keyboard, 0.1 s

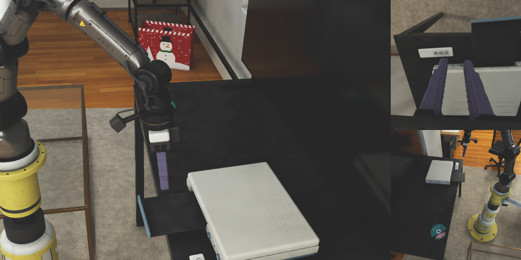R -31 637 774, 11 99 -6, -10 7 99, 24. Camera 865, 3 55 84, 100 -6 0

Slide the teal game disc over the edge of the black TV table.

> a1 f7 w26 e2 l2
